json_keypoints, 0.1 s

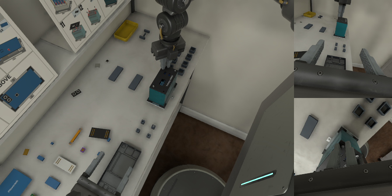R 458 -275 965, 0 0 -100, -54 -84 0, 12. L 381 135 983, 12 -98 -14, -99 -12 0, 84. Base. Camera 239 205 1585, 27 -43 -86, -83 -56 2
{"right": {"points": [457.6, -274.1, 1084.9, 466.7, -261.0, 964.9, 449.4, -288.2, 965.0]}, "left": {"points": [367.6, 253.2, 999.5, 329.9, 129.1, 983.3, 433.0, 141.3, 982.9]}, "base": [0.0, 0.0, 0.000]}

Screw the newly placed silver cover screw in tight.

{"right": {"points": [457.6, -274.4, 1084.8, 463.4, -266.2, 964.8, 452.5, -283.4, 964.8]}, "left": {"points": [367.7, 253.1, 999.5, 330.0, 129.0, 983.3, 433.1, 141.2, 982.9]}, "base": [-0.1, 0.0, 0.000]}
